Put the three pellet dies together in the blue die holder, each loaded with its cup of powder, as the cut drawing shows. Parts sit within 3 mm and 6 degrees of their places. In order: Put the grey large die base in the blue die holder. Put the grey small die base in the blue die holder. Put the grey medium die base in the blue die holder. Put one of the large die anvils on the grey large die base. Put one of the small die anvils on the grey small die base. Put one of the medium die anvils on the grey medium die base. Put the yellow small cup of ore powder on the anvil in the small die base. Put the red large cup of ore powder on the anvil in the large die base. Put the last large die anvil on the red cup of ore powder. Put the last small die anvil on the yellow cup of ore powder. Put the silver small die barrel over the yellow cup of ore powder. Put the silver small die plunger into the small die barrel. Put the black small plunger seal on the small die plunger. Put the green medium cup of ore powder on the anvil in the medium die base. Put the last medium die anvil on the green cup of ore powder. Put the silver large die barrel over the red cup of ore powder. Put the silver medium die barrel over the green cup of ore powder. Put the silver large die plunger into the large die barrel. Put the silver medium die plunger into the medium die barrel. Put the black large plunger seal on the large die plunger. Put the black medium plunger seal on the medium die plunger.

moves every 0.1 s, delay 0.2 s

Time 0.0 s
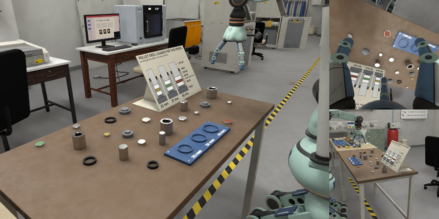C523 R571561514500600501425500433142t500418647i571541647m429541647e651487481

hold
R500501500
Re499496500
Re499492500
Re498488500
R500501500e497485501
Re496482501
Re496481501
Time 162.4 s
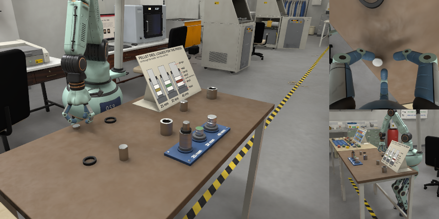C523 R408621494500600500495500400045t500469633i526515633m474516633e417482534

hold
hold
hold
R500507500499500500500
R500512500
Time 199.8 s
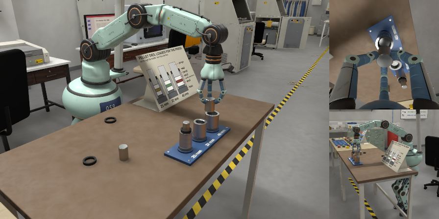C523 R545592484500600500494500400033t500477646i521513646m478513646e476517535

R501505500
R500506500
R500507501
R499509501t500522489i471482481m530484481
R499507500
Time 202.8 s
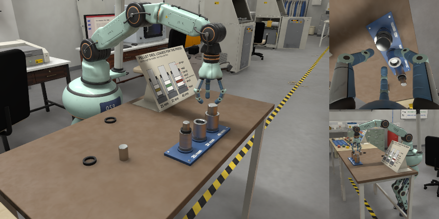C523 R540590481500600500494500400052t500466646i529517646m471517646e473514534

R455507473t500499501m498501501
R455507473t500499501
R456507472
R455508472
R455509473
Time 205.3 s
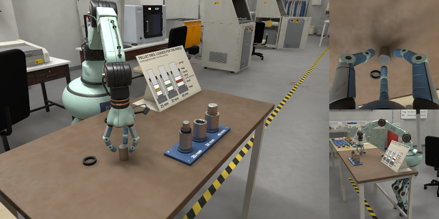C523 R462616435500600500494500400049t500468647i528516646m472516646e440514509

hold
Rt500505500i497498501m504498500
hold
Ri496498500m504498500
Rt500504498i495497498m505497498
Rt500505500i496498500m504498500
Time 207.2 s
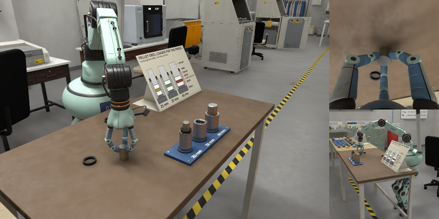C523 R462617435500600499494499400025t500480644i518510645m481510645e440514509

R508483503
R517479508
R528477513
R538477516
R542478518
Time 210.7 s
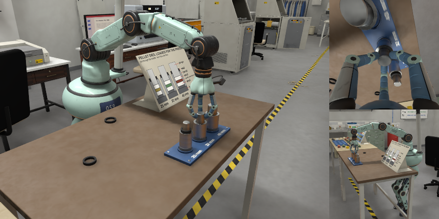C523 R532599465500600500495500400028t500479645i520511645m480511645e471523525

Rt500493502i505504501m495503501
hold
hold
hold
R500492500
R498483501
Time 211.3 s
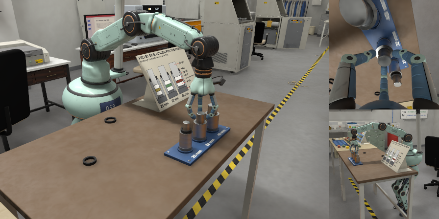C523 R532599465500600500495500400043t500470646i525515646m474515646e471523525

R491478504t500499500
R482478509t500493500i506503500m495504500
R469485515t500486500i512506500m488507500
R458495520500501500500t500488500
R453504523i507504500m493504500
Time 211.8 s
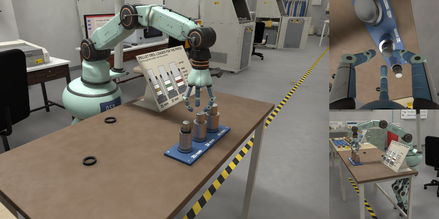C523 R528591467500600500495500400047t500468647i527516646m473515646e468514528

R453511523
R455514522
R455515522500500501500
R455515522
R455514522
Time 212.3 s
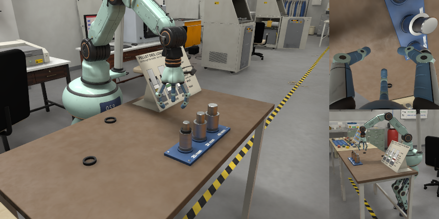C523 R506593478501600500494500400070t500457647i537521646m463521646e453492538

R455514522
R454515522
R455515522
R455515522
R455516522
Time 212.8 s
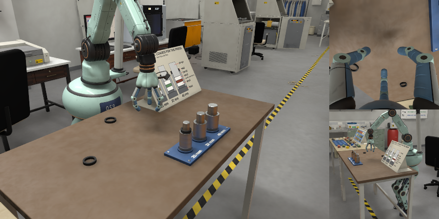C523 R479602492501600500495500400071t500456647i538522646m463522646e442482545

R455517522
R456517522
R457517521500501501500
R461517519
R466516516500500501500
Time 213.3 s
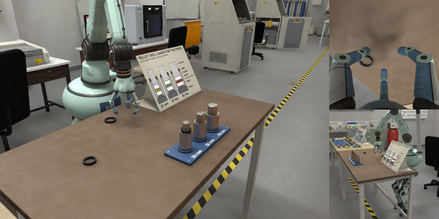C523 R454612504501600500495500400071t500456647i538522646m463522646e434477549

R473514513
R481511509
R490506504
hold
hold
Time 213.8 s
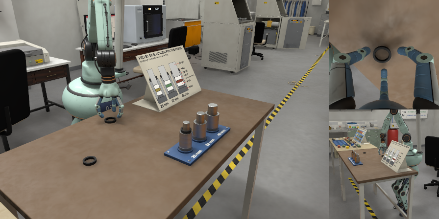C523 R438619512501600500494500400071t500456647i538522646m463522646e430477546

R501500500
hold
hold
R499504500
R498509500
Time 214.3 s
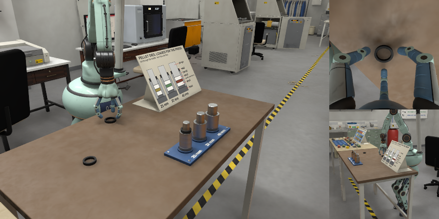C523 R437620513500600500494500400071t500456647i538522646m463522646e430478546

R498511501
R499511501
R500508500
R500505500
hold
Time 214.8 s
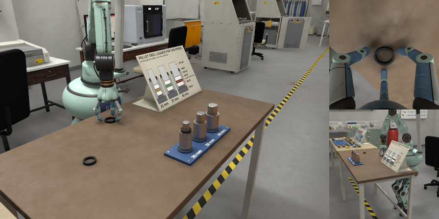C523 R436624513500600500494500400071t500456647i538522646m463522646e431480541

R500501500
hold
Rt500505500i496498500m504498500
hold
Rt500501500i499499500m501499500
Rt500504499i494497499m506496499
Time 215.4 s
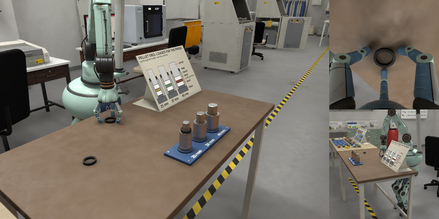C523 R436626513500600500494500400069t500457647i537521646m463521646e432481540

Rt500508498i490494498m511494498
Rt500511498i487493497m513492497
Rt500498501i503502501m497502501
Rt500498501i501501501m499501501
Rt500503500i496498500m505498500
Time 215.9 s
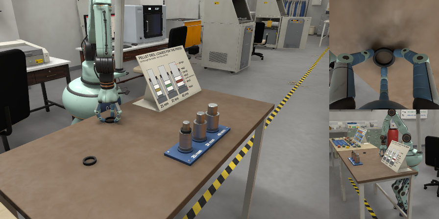C523 R436626513500600500494500400049t500467645i528516645m472516645e432481540

Rt500509498i489494497m511494497
Rt500510497i488493496m512493496
Rt500508498
hold
Ri490494497m510494497
hold
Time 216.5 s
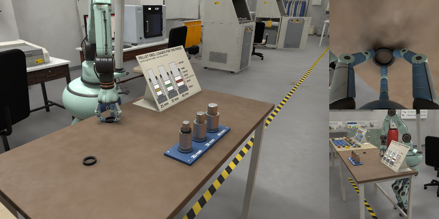C523 R436626513500600500494500400047t500467646i527516645m473515645e432481540

hold
R500495500
R502489500
R510484497500499500500
R520482495
R532480491500499500500
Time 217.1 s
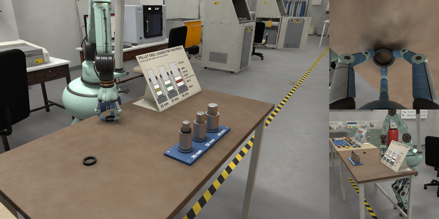C523 R436624513500600500494500400047t500467646i527516646m473515646e431480542

R542480488500498500500
R548480487
R550481487500498500500
R550481487
R550482487501498499500
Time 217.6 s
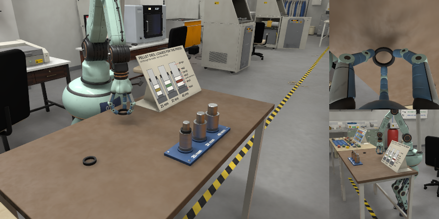C523 R455613507499600500497500400047t500467646i527516646m473515646e435477549

R550483486501498499500
R551484486500498499500
R551485486500498499500
R551485486500498499500
R551486486500498499500
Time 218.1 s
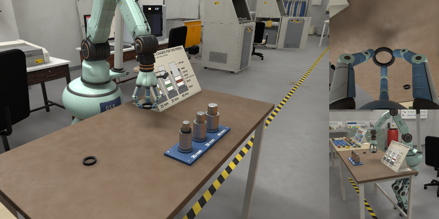C523 R483603500499600500500500400047t500467646i527515646m473515646e443481549

R551488486500498499500
R552488486500498500500
R552488486500498500500
R551488487500498499500
R550489487500498499500
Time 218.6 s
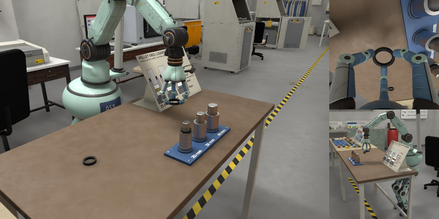C523 R508596493499600500504500400047t500467646i527515646m473515646e456491543

R548492487
R542497488499499499500
R532502491499499499500
R522505494500499499500
R512503497500499499500
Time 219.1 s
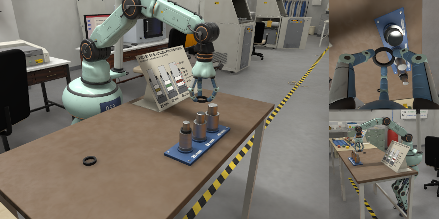C523 R538590485499600500507500400047t500467646i527515646m473515646e471509537

R504501499
hold
hold
R507502503
R512505506
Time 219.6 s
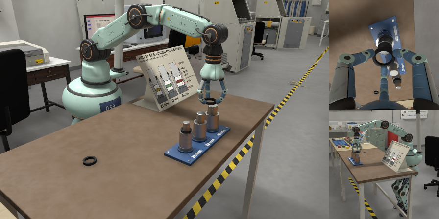C523 R544591483499600500508500400047t500467646i527515646m473515646e476517535

R510507505
R504507501500501500500
R500507500500508500500
R500505500500514500500
R500504500500517500500
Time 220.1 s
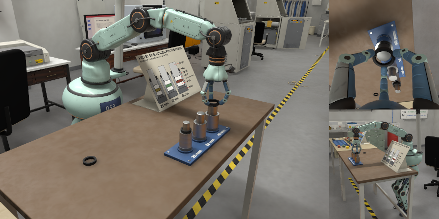C523 R547594485499600500507500400047t500467646i527515646m473515646e478520535

R500505500500516500500
R500509500500510500500
R500514500
R500516500
R500515500
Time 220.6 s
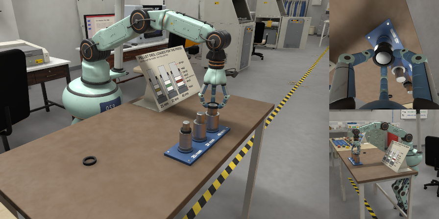C523 R547597485500600500481500402047t500467646i527515646m473515646e478521535

R499511500
R500506500t500506499i492496498m508496498
R500502500t500502499i497499499m503499499
Rt500499500i501500500m499500500
Rt500497500i503501500m497501500
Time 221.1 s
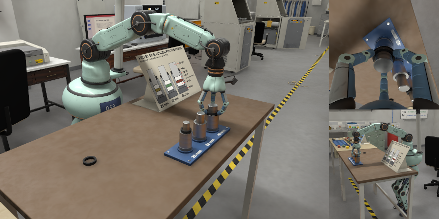C523 R547604485500600500481500402048t500467646i527516646m473515646e479523535

Rt500495500i504502500m496502500
Rt500492500i507504500m492505500
Rt500495500
Ri504503501m496503501
hold
hold
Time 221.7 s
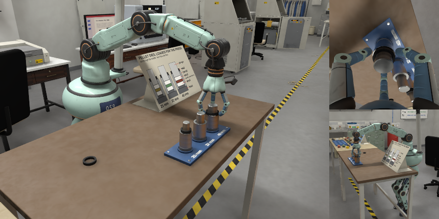C523 R547604485500600500481500402064t500459646i534519646m466519646e479523535

R500492500
R500482500
R498473499
R493469497i499499500m501499500
R477475489t500504500i494497499m506497499
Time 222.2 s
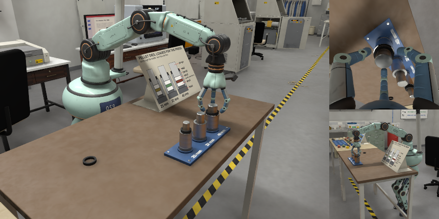C523 R547600485500600500481500402067t500459646i536521647m464521647e479522535

R462486481t500500501i499500500m501500500
R455494478t500504500i495497499m505497499
R453498478t500499500i501500500m498501500
R453501478
R453504477t500499500
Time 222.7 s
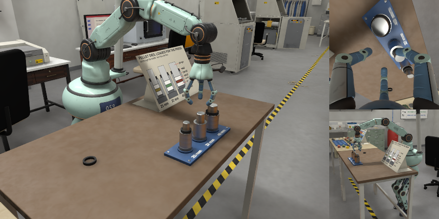C523 R533590478500600500481500402061t500461647i533519646m467519646e469509534

R454509477
R455513478500501500500
R455515478
R455515478
R455515478
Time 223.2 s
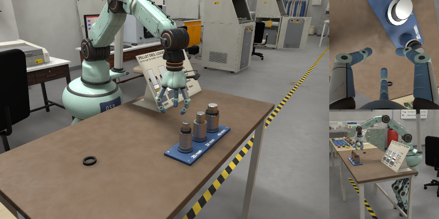C523 R507593466500600501481501402063t500461646i534519646m466520646e456501529

R455516478
R456516478499500500500
R455515478
R455515479
R455515478
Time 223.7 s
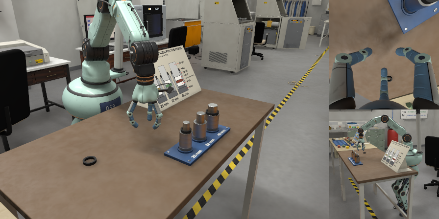C523 R479603452501600500481500402063t500461646i534519646m466520646e447501523

R455516479
R455515479
R455516478
R456516478
R460515481
